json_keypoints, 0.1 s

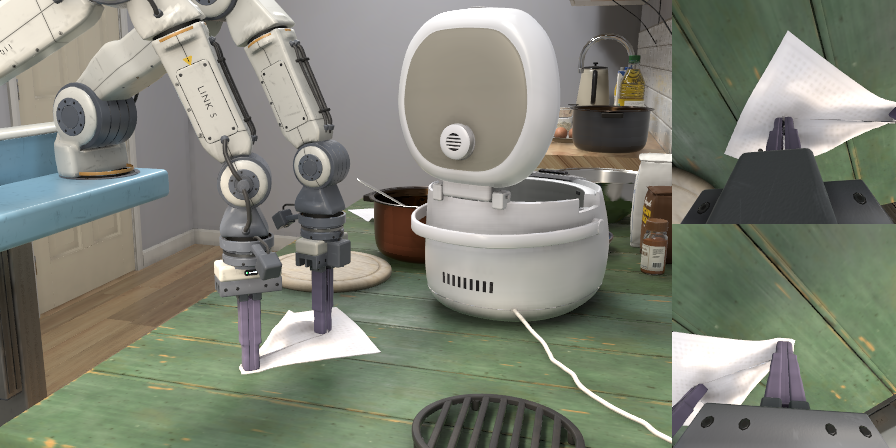R 656 -29 13, 0 -1 -100, -78 -63 0, 0. L 703 126 14, 0 0 -100, -29 -96 0, 2. Camera 1056 -848 409, -31 92 -23, 95 32 0
{"right": {"points": [656.2, -28.1, 133.4, 664.2, -22.5, 13.4, 648.6, -35.0, 13.5]}, "left": {"points": [703.3, 125.9, 134.0, 700.1, 115.2, 14.0, 706.4, 136.2, 14.0]}}

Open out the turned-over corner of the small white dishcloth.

{"right": {"points": [655.6, -28.5, 130.3, 663.3, -23.0, 10.2, 647.8, -35.6, 10.3]}, "left": {"points": [694.5, 125.1, 147.8, 691.6, 115.5, 27.8, 697.4, 135.1, 27.9]}}
